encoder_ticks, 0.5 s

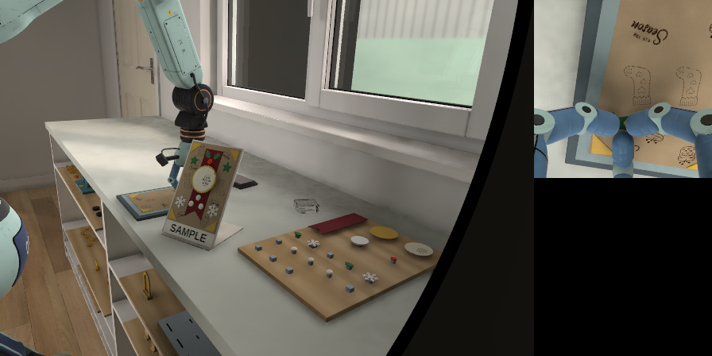R joints -13 39 108 -1 25 -62, 430 115 16, -2 2 -100, 25 97 2, 7, tips 0 -12 132, 10 6 132, -10 6 132. Torso joints 258. Base. Camera 60 -740 373, 55 78 -31, 83 -56 4
1900,2491,3282,2039,2331,1346,7,0,-12,132,10,6,132,-10,6,132,258,0,0,2048

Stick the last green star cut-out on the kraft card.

1897,2494,3284,1992,2316,1392,7,0,-11,133,10,6,132,-10,5,133,258,0,0,2048
